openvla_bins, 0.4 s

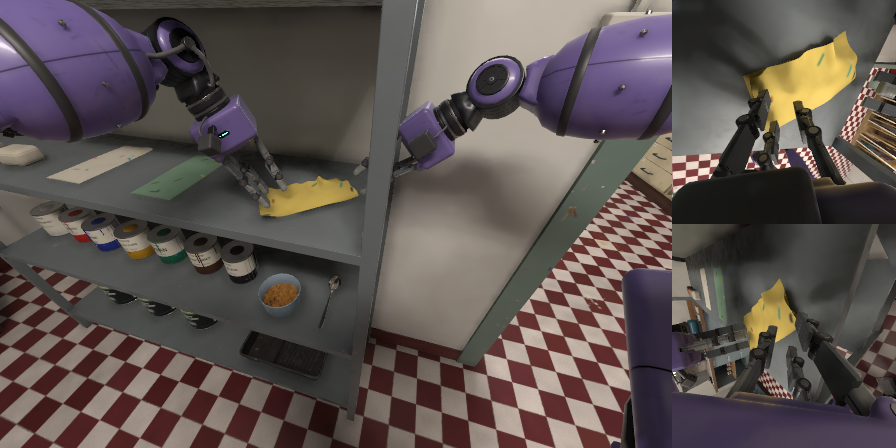R 66 -102 524, -69 39 60, 62 75 23, 22. L -134 -78 517, 39 65 65, 88 -46 -7, 30. Camera 1230, 0 -78 -62

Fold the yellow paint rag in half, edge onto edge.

121 129 132 107 171 140 56 129 137 138 124 117 142 60
